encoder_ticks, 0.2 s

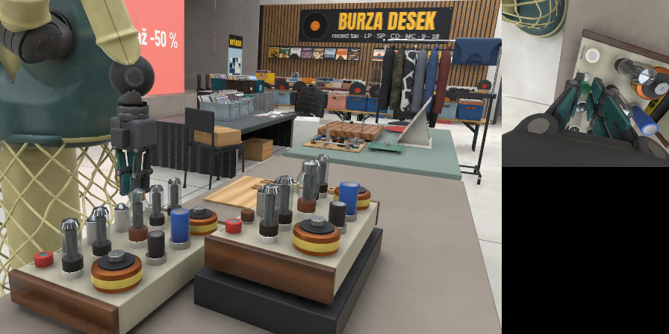R joints 148 30 -12 132 -66 -20 -42, 496 -410 148, -1 0 -100, 98 -19 -1, 15. Torso joints 722. Base. Camera 941 -1130 409, -25 94 -25, 96 27 4
3729,2394,1914,3549,1297,1819,1572,15,722,0,0,2048

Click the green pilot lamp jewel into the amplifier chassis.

3690,2374,1906,3544,1275,1868,1597,0,722,0,0,2048
